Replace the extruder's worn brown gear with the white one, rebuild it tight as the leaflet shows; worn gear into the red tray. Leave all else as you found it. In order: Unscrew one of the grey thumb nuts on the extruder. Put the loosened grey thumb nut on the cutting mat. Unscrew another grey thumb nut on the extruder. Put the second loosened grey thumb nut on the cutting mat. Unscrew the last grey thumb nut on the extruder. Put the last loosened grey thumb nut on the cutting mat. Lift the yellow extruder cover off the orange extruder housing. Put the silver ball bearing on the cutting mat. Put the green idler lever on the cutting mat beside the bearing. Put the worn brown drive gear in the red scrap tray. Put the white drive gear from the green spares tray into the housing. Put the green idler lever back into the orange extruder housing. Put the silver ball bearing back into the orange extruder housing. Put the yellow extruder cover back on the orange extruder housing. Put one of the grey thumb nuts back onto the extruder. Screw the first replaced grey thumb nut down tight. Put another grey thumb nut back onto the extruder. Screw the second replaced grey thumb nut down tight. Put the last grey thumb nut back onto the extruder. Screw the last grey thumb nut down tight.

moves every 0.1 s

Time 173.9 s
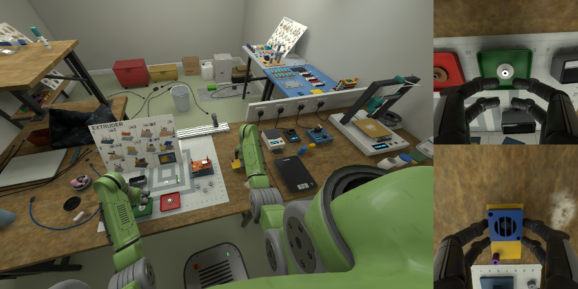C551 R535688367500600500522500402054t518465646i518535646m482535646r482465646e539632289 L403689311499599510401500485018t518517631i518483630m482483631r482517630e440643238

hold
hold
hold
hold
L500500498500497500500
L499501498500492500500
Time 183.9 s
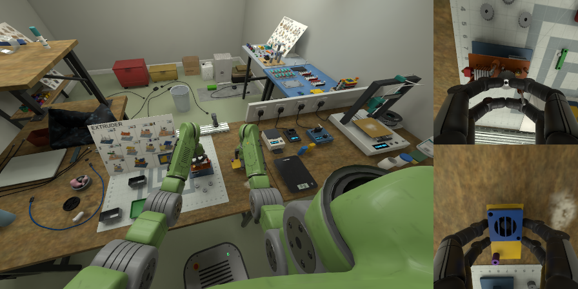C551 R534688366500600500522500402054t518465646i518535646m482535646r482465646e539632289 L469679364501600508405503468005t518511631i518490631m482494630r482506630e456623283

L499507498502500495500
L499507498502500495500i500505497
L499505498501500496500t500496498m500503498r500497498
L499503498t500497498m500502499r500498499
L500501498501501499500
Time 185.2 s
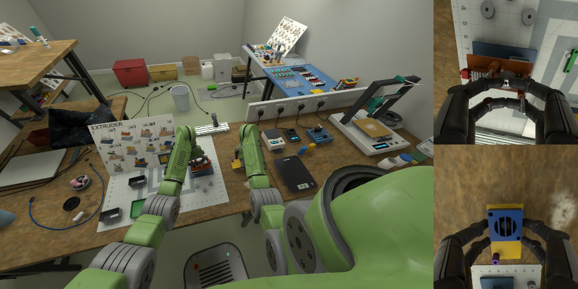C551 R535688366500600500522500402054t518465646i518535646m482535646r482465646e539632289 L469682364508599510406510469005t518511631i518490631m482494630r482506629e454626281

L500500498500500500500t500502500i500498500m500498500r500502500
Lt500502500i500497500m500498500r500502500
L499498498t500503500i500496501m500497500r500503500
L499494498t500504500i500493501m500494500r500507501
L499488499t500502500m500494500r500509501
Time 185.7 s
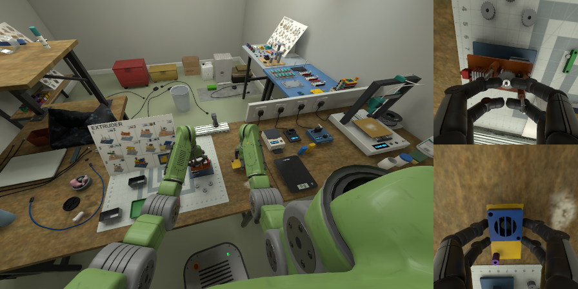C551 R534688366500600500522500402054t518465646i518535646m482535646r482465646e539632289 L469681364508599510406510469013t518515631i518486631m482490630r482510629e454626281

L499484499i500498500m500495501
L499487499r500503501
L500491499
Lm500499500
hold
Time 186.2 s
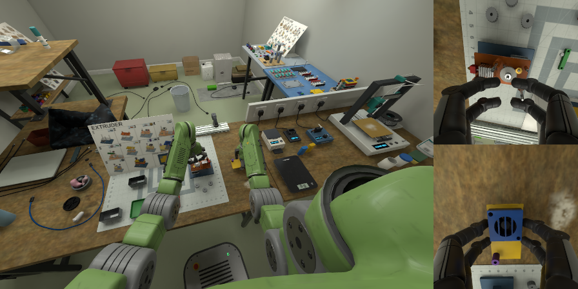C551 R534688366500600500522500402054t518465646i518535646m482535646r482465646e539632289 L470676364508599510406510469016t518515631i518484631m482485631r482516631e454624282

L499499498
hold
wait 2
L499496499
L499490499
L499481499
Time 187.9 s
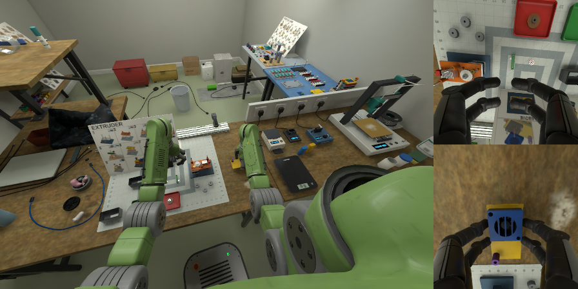C551 R535688366500600500522500402054t518465646i518535646m482535646r482465646e539632289 L443665350502600502404502473016t518515631i518484631m482485630r482516631e445623275

L488519493498500502500
L496532496
L498540498
L500540499
L500534499501500500500
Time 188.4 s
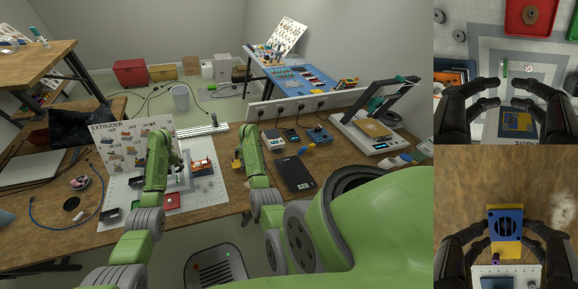C551 R534688366500600500522500402054t518465646i518535646m482535646r482465646e539632289 L440682349500600499404500473016t518515631i518484631m482485630r482516631e444630273

L500523498
L500512498
hold
L500501499
hold
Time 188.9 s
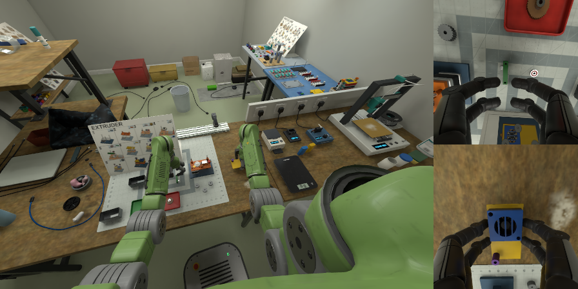C551 R535688366500600500522500402054t518465646i518535646m482535646r482465646e539632289 L440689349500600500404500473016t518515631i518484631m482485630r482516631e444632272

hold
hold
L500501498t500502500i500499499m500498500r500501500
L500504498
L500509499
L500514500
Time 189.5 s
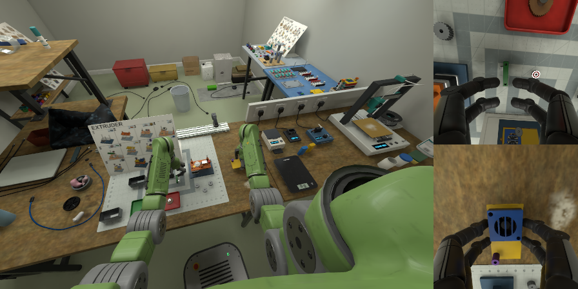C551 R535688366500600500522500402054t518465646i518535646m482535646r482465646e539632289 L440691349500600500404500473018t518517631i518483630m482483631r482517631e444632272

L500517499500501500500
L501516499
L500511499
L500506498
L500502498
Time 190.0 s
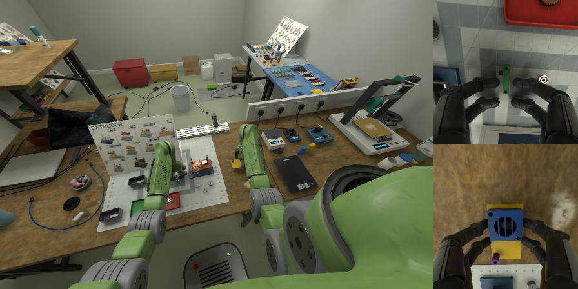C551 R535688366500600500522500402054t518465646i518535646m482535646r482465646e539632289 L440698349500600500403500474018t518517631i518483630m482483631r482517631e444634272

hold
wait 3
Lt500494500i500505500m500505500r500495500
hold
Lm500505500r500495500
Lt500497500i500505500m500505500r500495500
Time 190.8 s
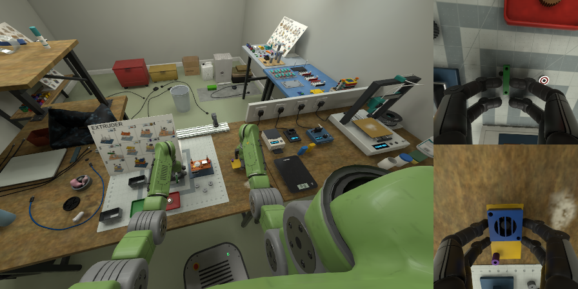C551 R535688366500600500522500402054t518465646i518535646m482535646r482465646e539632289 L440698349500600500403500474009t518512631i518487630m482487631r482512631e444634271

Lt500497500i500505500m500505500r500495500
Lt500497500i500505500m500505500r500495500
Lt500502500i500499500m500505500r500494500
Lt500500499i500502499m500501499r500499499
Lt500497497i500506497m500504497r500496497
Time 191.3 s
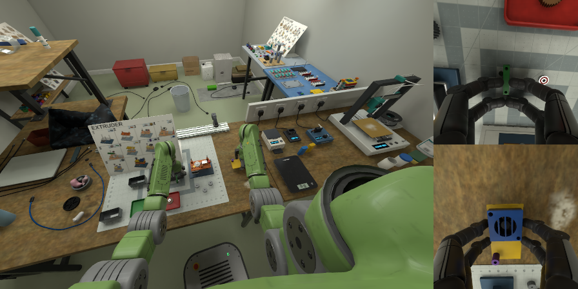C551 R534688366500600500522500402054t518465646i518535646m482535646r482465646e539632289 L440698349500600500403500474006t518511631i518490631m482493631r482507631e444634272

L499500499t500496498i500506497r500496496
Lt500496498i500506497
Lm500504498
L500497499t500495498i500507496m500505497r500495497
L500494499i500508496m500506497r500494497
L500492499
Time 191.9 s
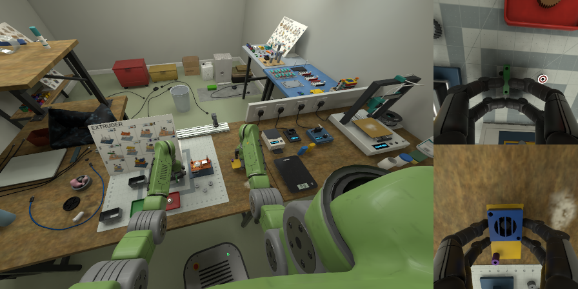C551 R535688366500600500522500402054t518465646i518535646m482535646r482465646e539632289 L440696349500600500403500474004t518511631i518490631m482494629r482506629e444633272

L500493498t500493496i500510495m500507496r500492496
L500495498i500511494m500508496
L500497499t500492495i500512493m500509495r500491495
hold
hold
hold
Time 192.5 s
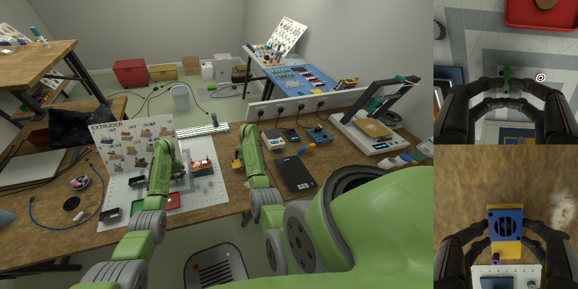C551 R535688366500600500522500402054t518465646i518535646m482535646r482465646e539632289 L440695349500600500403500474004t518510631i518490631m482494629r482505630e444633271

hold
L499496499
L499491499
L500480499
L500469498
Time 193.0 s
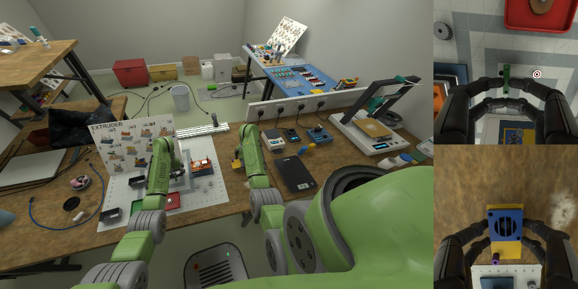C551 R535688366500600500522500402054t518465646i518535646m482535646r482465646e539632289 L440689349500600500403500474004t518510631i518490631m482494629r482505630e444632271

L500457498e500485504
L500450499e499480506
L500451499
L501459499499498500500
L503474500499492500500
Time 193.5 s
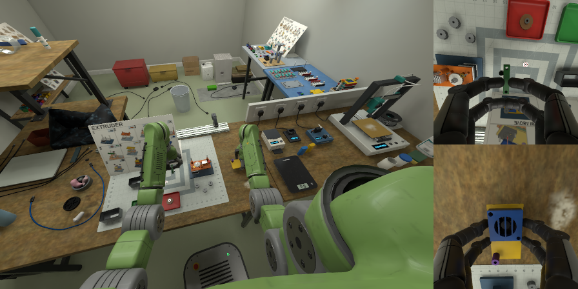C551 R534688366500600500522500402054t518465646i518535646m482535646r482465646e539632289 L440667349500600501404500472004t518510631i518490631m482494629r482505630e444625274

L507486502499484500500
L514497504499471500500
L520502506500460500500
L524505506500452500500
L527505505501448500500
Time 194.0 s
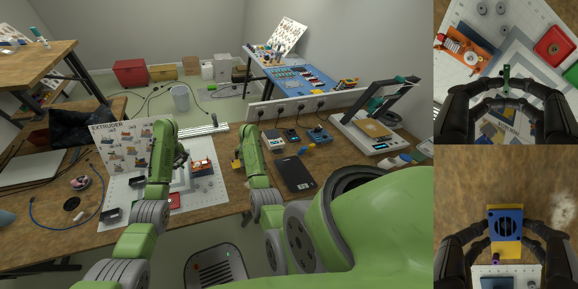C551 R535688366500600500522500402054t518465646i518535646m482535646r482465646e539632289 L450667352500600500441499419004t518510631i518490631m482494629r482505630e447625277

L528505504501447500500
L528505503500449500500
L525504502500456500500
L521503502501465500500
L513502500501478499500
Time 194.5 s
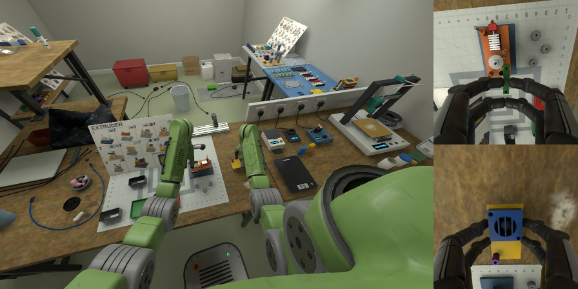C551 R534689366500600500522500402054t518465646i518535646m482535646r482465646e539632289 L463670354499600500515500401004t518510631i518490631m482494629r482505630e453627280

L506500499501489499500
hold
L500499499500499500500
L500499499500499500500
hold
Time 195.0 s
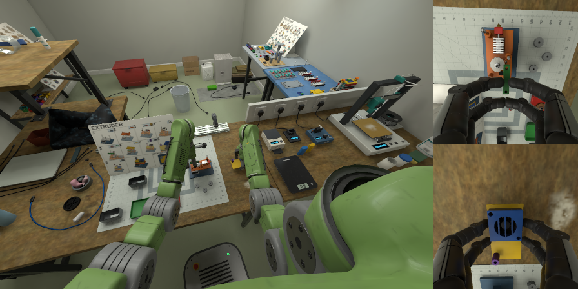C551 R534688366500600500522500402054t518465646i518535646m482535646r482465646e539632289 L464670354500600500522500402004t518510631i518490631m482494629r482505630e454627280

hold
L499499498
hold
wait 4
L499501499
L499503499
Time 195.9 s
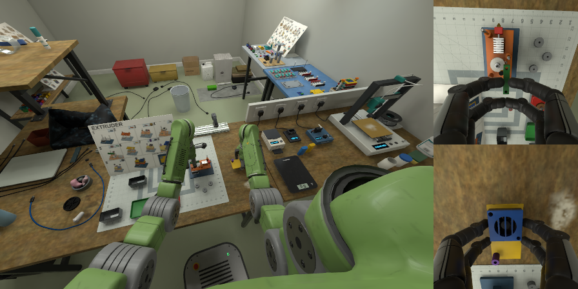C551 R534688366500600500522500402054t518465646i518535646m482535646r482465646e539632289 L464670354500600500522500402004t518510631i518490631m482494629r482505630e454628280

L499507498
L500510498
L500512498
L500513499
L499513499
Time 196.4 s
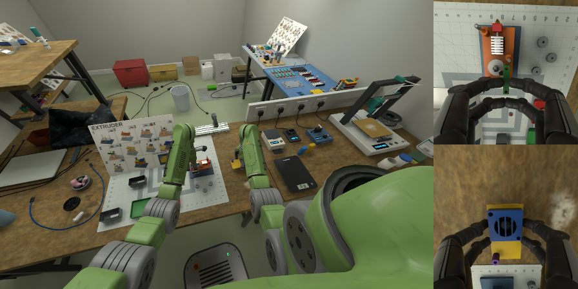C551 R534688366500600500522500402054t518465646i518535646m482535646r482465646e539632289 L464677354499600500522500402004t518510631i518490631m482494629r482505630e454629279

L499512499
L499508498
L499505498
hold
hold
